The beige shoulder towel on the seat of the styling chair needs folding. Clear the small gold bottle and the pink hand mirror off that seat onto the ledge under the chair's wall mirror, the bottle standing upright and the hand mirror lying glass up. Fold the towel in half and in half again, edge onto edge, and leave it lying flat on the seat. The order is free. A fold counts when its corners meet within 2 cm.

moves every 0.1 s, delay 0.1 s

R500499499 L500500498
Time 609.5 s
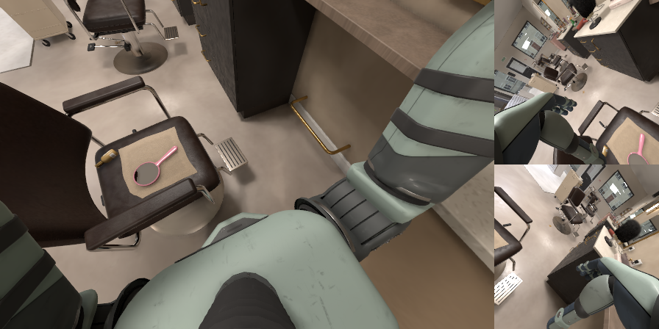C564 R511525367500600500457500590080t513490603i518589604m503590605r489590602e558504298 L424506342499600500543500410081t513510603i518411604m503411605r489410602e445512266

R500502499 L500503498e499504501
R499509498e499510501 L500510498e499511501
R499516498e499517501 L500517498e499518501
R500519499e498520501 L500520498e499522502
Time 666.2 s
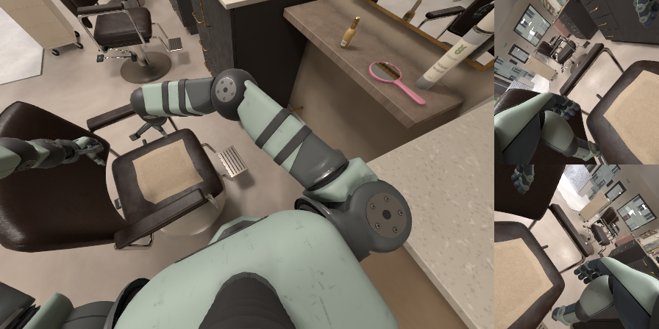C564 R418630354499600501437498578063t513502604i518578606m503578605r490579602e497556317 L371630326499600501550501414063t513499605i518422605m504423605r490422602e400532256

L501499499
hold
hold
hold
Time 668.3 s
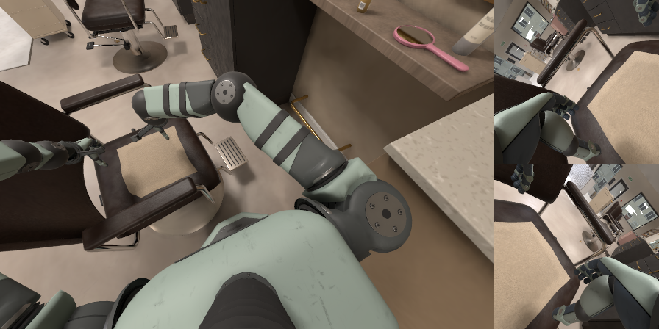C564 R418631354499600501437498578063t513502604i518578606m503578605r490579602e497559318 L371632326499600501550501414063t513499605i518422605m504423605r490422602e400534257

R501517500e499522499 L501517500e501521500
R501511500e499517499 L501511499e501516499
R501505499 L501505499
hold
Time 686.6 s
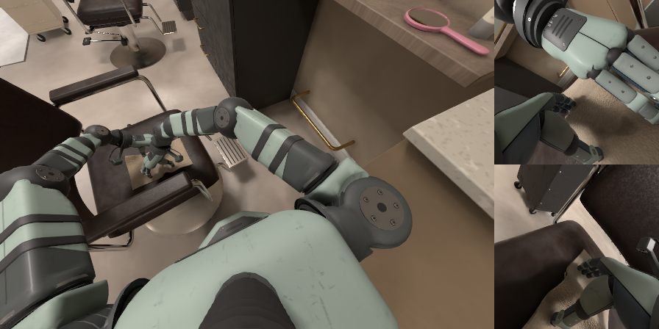C564 R415654322500600500414500448077t512499604i517588603m503590603r490593601e495572318 L404655345500600501414500448077t513501604i517413603m503409602r489408601e404573277

Rt501513502i500492503m500492503r500496501 Lt500486503i500509504m500508504r500506501
Rt501514503r500493501 Lr500507501
Rt501515503i500491504m501492502r500492501 Lt500486502i500509503m500507502r500507500
Lt501484500i500511501m500509500r500506500
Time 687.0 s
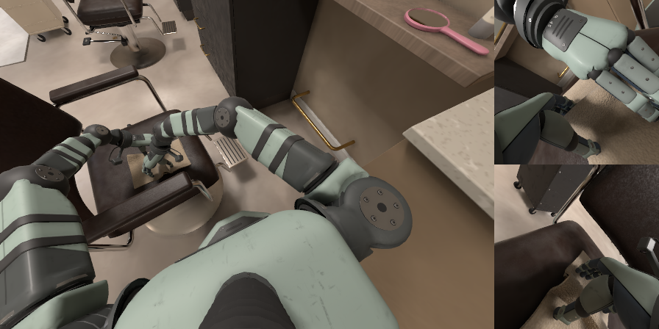C564 R415653322500600500414500448065t512505606i517581605m503583605r490587602e495572318 L404654345500600501414501448064t513495606i517420606m503416606r489414602e404573277

Rt501516498i500491502m501491500r500493500 Lr500507500
Rr500493500
Rr500495500 Lt500491498i500506499m500503499r500505500
Rt501508498i500495500m500496500r500497500 Lt500492498m500503500r500504500
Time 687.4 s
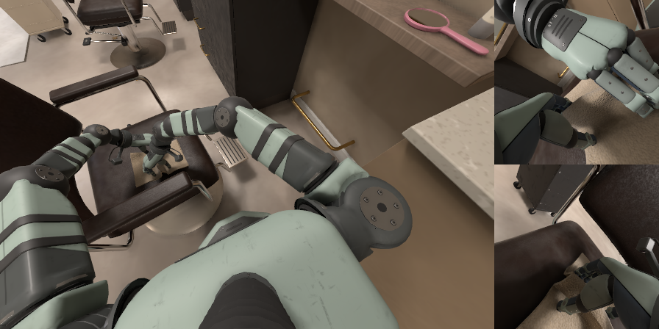C564 R415653322499600500414500448045t512516606i517574608m504575605r490578602e495572318 L404654345500600501414501448046t513485607i517428607m503424606r489422602e404573277

Rt502515495i501486497m500487499r500495500 Lt500492497i500506499m500504499r500504500
Rr500492500 Lt501483494i500516497m500515499r500506500
Rt502511496i501489497m500490499r500490500 Lr500509500
Rt502513496i500488497m500488498r500489500 Lt500486496i500514498m500512499r500511500
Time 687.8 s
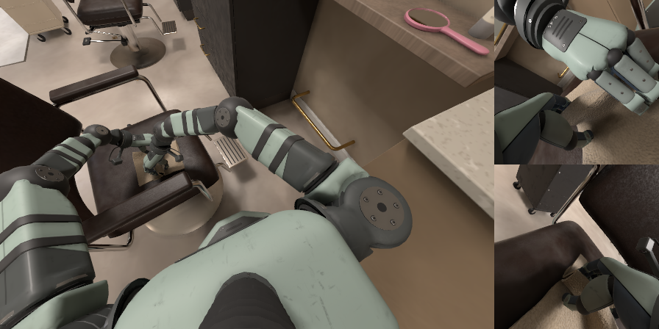C564 R415654322499600500414499448025t513527602i517563605m504566605r490571602e496572318 L404654345500600501414501449026t514474603i517437605m503434605r490428602e404573277

Rt501511497r500489500 Lt500491497i500511498m500508499r500511500
Rm500491499r500490500 Lt501491497i500510498m500507499r500511500
Rt501508498i500495499m500492499r500492500 L500501498t501490497i499511498m500506500r500510500
R502500499t501508497i500495499r500494500 L500500498t501489496m500506499
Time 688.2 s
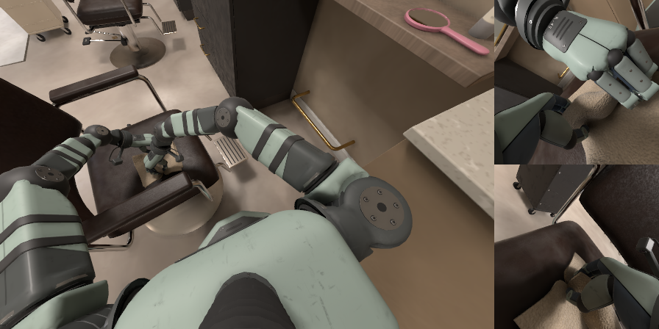C564 R415654322499600500415499448010t513533601i517554603m504558604r490559602e496572318 L404654345501600501414501449015t514470602i518443605m503443604r490442602e404573276

R502495499t501509497i500495499m500493499r500495500 L500496498t501488496r500504500
R502489499t501509497m500493499r500495500 L500489499t501487496i500511497m500505499r500503500
R502479499t501509497i500495499e504487505 L501479499t501486495i500511497m500505499r500503500
R501472499t501510497i500494499m500494499r500496499e506484506 L502473499i500510497m500505499r500503500
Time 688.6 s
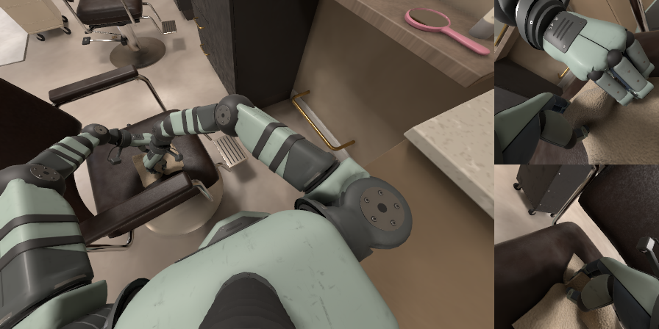C564 R416651321500600499415499448005t513535601i517552604m503554604r490554603e497568319 L404651344501600501414501448010t513469602i517446604m503447604r490447602e404568276

R501480500t501510496e503488502 L501480499t502486495i500510497r500503500
R501493499t501511496i500493498m500494498r500496499e500499500
Rt501512495i500492497m501493498e499501499 Lm500504499
R501499500r500497500 L501499499t501485494i499511497r500502500
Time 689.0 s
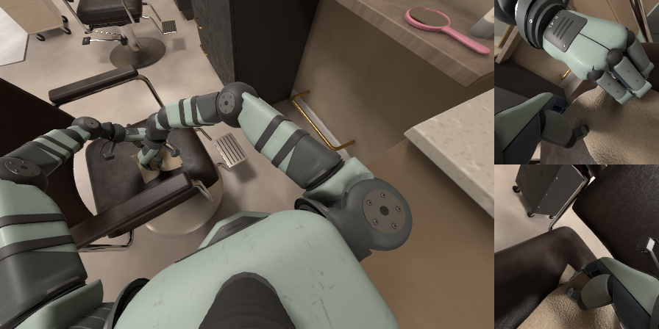C564 R415644321499600499415499448004t513535602i518552604m503553605r489551602e498565320 L404645344501600501414501448010t513469603i518446604m503448604r489450603e403564275

Lm500505499
hold
Ri499492498r500497499
Lt501490496i500507498m501502499r500499499
Rm500493498 L500499499t500499500i500503500m501499500r500497499
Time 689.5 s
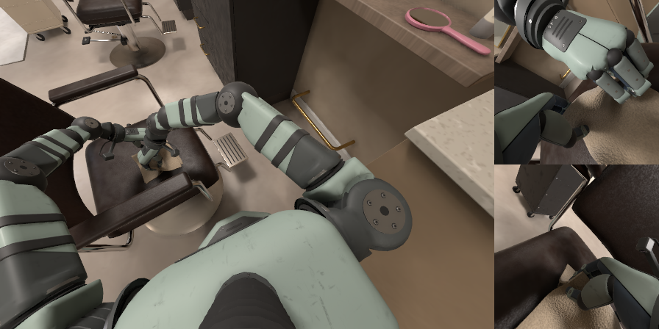C564 R416644321500600499415499448004t514535602i517552604m504552605r489550603e498564320 L404645344501600501414501448010t513470603i517447605m503449604r489450603e403564275

Rt501513495i500491497 L499499498t500509502i500496501m500493501r500491500
L498499497t499506501i500499500m500497501r500495500
Rt501514494i500491497m500493497r500497500 L497499496t499509501i500495500m500494501r500494500
L497499497t500503500i500499500m500499500r501500500
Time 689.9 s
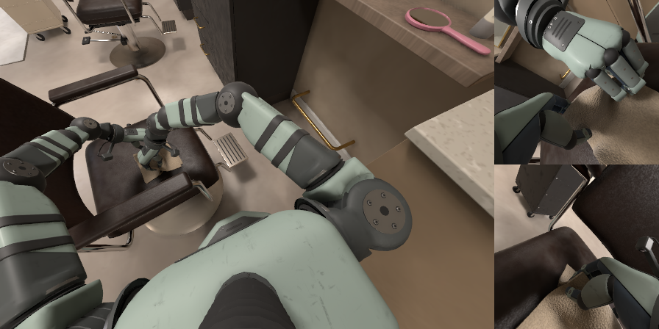C564 R416644321500600499415499448004t514535602i518551605m504551605r489549603e498564320 L403645343501600501414501448021t513477604i518444605m504443605r489443602e403564275

Rt501514494i499490497 L498499497t500504500i500497500m500497500r500497500
L498499497t500505500i500495500m500495500r500494500
Lt500508500i500492500m500492500r500491500
Rt501515494m500492497 L499499498t500509500i500491500m500491500r500491500
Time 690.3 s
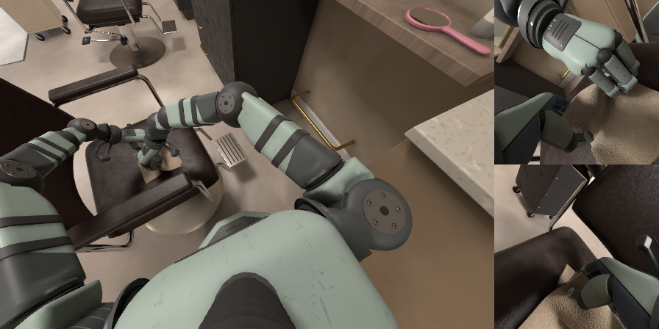C564 R416644321500600499415499448004t514535602i517551605m503551605r489548603e498564320 L402645342501600501414501448033t512483605i518438606m504438606r490437602e402564274

Lr500494500
hold
Rr501497499
Ri500489496
hold
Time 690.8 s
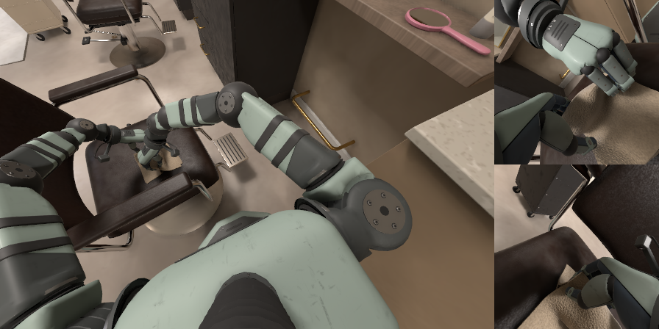C564 R416644321500600499415499448004t513535603i517551605m503551606r490548603e498564320 L401645342501600501414501448046t512490605i518432606m503431606r489431602e402564274

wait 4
L503499499t500499500r500503500
L504499500t501490499i500505499m500503499r500506500
L504499501t501482497i500509499m500505499
L503499501t501482497i500510499m500506499r500504500
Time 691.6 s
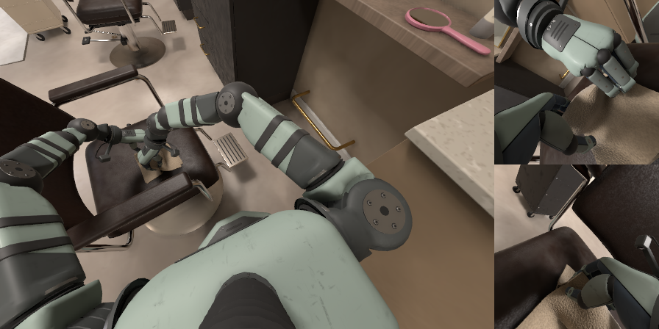C564 R416644321500600499415499448004t513535603i517551605m503551606r490548603e498564320 L402645342501600501414501448034t513481604i518436605m503434605r489436602e402564274

L503499500t499503501i500500501m500501501
Lt499506502i500501501m500503501r500504500
Lt499503502i500504501m500506501r500505500
L501499500i500506500m500505500r500505500
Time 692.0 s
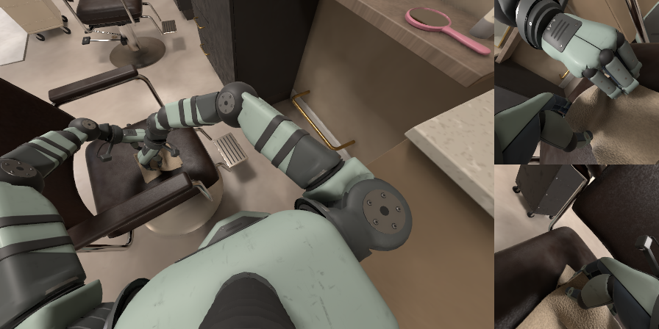C564 R416644321500600499415499448004t513535603i517551605m503551606r490548603e498564320 L403645343501600501414501448028t512480604i518440606m504439606r490440602e403564275

Lt500496500i500507499m500506499r500505500
Lt500498499i500503499m500502499r500505500
Lt501490497i500507498m500503499r500506500
Lt502483495i500510497m500504499
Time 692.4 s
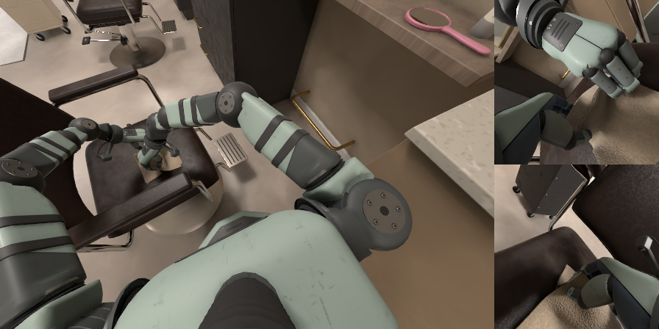C564 R416644321500600499415499448004t513535603i517551605m503551606r490548603e498564320 L403645343501600501414501448018t512475604i518446605m504443605r490447602e403564275

Lt502481494i500511497m500505499
Li499510497m500504499
Lt502485494i499511497m500504499r500503500
Lt502484494i499512497
Lm500504499r500503499
Lt502483494i500513496m500504499r500503499
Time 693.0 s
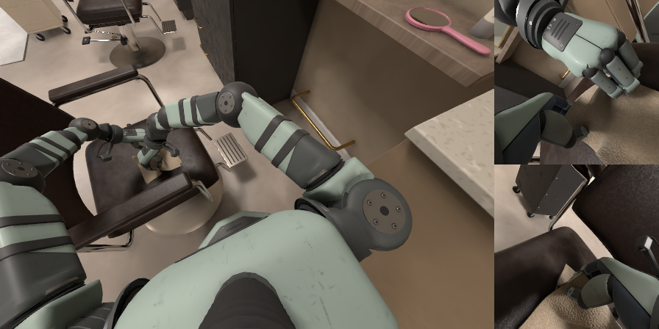C564 R416644321500600499415499448004t513535603i517551605m503551606r490548603e498564320 L403645343501600501414501448010t513471603i518448605m503448604r489450602e403564275

Lm500504499r500504499
Lt502482493
Li499513496m500505499
R501498500 L501498499
R501494500 L501493499i498514495
R501489500 L501488499t502481492r501503500
R501487499 L502486499
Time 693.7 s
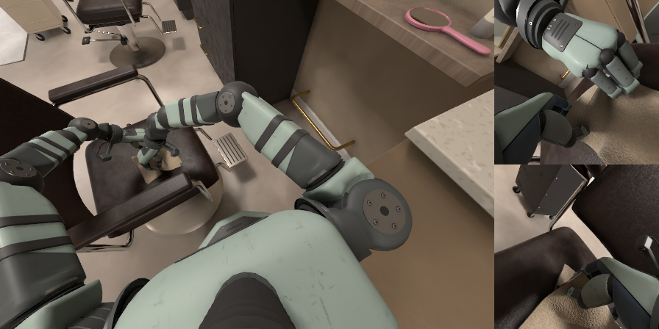C564 R416643321500600500415499448004t514535603i517551605m503551606r490548603e498563320 L403643343501600501414501448009t513471604i518448606m503449605r489451603e403562274

R501487499 L502486499
R501487500 L501486499i500514495r500503499
R501488500 L501487499m501505498
R501492499 L501492499
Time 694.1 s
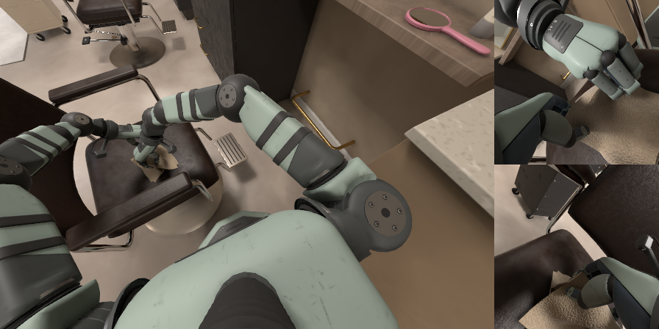C564 R415637321500600500415499448004t514535603i517551605m503551606r490548603e499559320 L403637343501600501414501448009t513471604i518448606m503450605r489452603e403558274

Lt502480492
R501499500
R501499500
hold
hold
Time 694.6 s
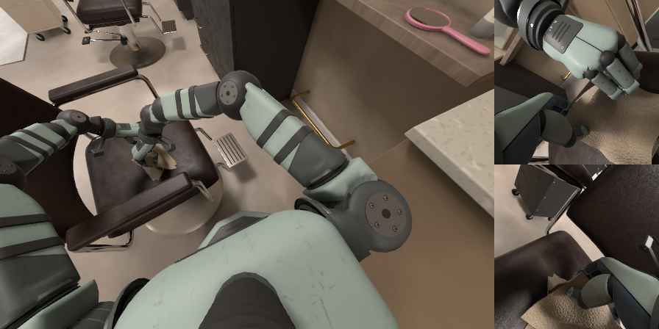C564 R416636321500600499415499448004t514535603i517551605m503551606r490548603e499559320 L403637343500600501414501448009t513471604i518448606m504450605r489452603e403557274

Rt501510496i500492497m501495497r500500499
Rt500499500i500498499m501499499r500503499
Rt499491501i500502500m501502499r500506499
Rt499490502m500502500
Rt498491502i500502501m500502500r500504500
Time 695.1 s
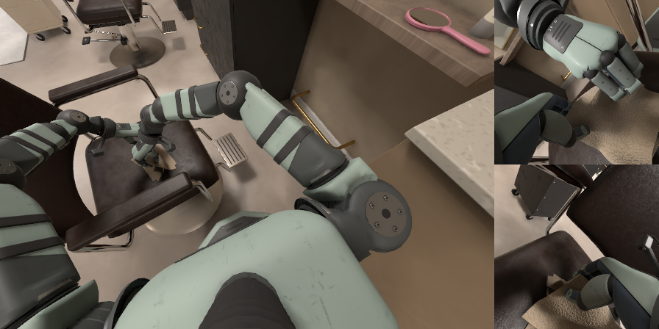C564 R415636321500600500415499448014t513526604i517553605m503553605r490554602e499559320 L403637343500600501414501448009t513471604i518448606m504450605r489452603e403557274

Rt499494501i500502500m500502500
Ri500503500m500504500r500503500
Rm500503500
hold
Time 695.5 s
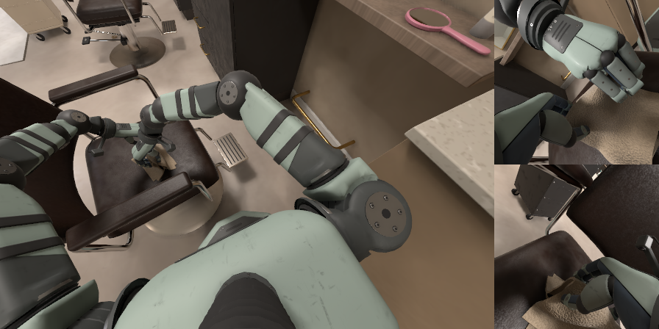C564 R415636321500600500415499448021t512522605i517556605m503556605r489557602e499559320 L403637343500600501414501448009t513471604i518448606m504450605r489452603e403557274

Ri500501500
Rt500497500i500503500m500503500r500503500
Ri500503500
hold
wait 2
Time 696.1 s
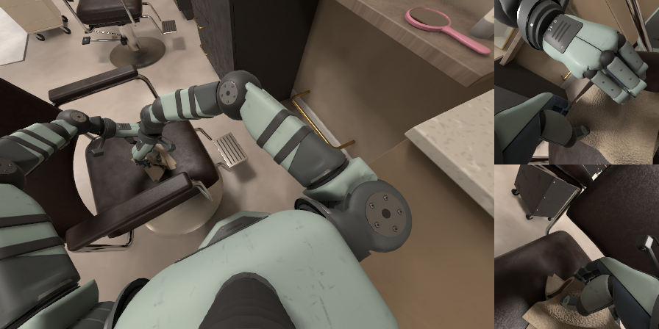C564 R415636321500600500415499448028t512519605i517559605m503560605r489560602e499559320 L403637343500600501414501448009t513471604i518448606m504450605r489452603e403557274

Rt500499500i500501500m500501500r500501500
Rt500497500i500503500m500503500r500503500
Ri500503500
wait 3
Rt500499500i500501500m500501500r500501500
Rt500497500i500502500m500502500r500502500
Rr500502500
hold
hold
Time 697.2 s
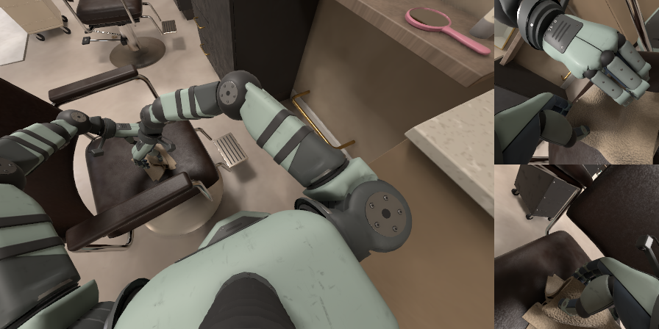C564 R415636321500600500415499448038t512514605i518564605m503564605r489565602e499559320 L403637343500600501414501448009t513471604i518448606m504450605r489452603e403557274

hold
Le498502499
Le495500496
hold
Le496501495
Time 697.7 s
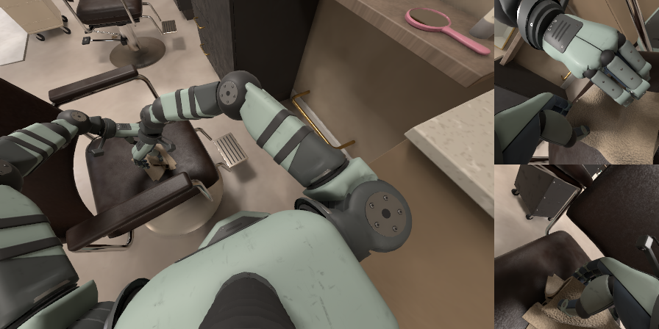C564 R415637321500600500415499448038t512514605i518564605m503564605r489565602e499559320 L403637343501600501414501448009t513471604i518448606m504450605r489452603e401557272

Le493503494
hold
Rt500499500i500502500m500502500r500502500 L501497500499500500500e497505498
R501498500t500496500i500504500m500504500r500504500 L501494500496500498500
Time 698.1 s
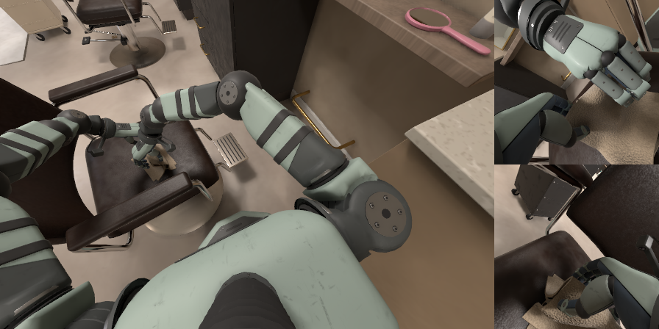C564 R415636321500600500415499448038t512514605i518564605m503564605r489565602e499559320 L403637343501600501414501448009t513471604i518448606m504450605r489452603e399557270

R501497500i500504500m500504500r500504500 L501491500494500497500
R501496500 L500490500493500497500
R501496499 L500489500493500496500
R501496499 L500489500493500496500
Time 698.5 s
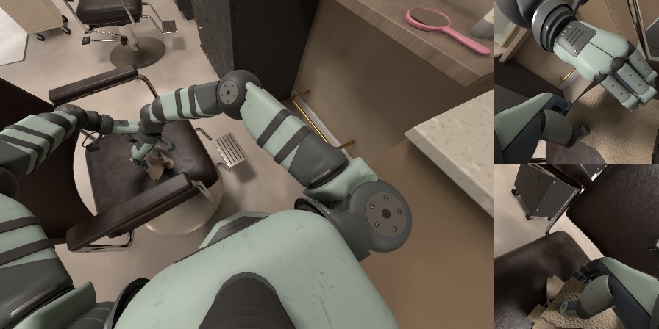C564 R415635321500600500414499448045t512510605i518568605m503568605r489569602e499558320 L403633343505600492414501448009t513471604i518448606m504450605r489452603e401559272

R501496499 L500490500493500496500
R501496500 L501490500493500496500
R501496500 L501489500493500496500
R501496500 L500489500493500496500
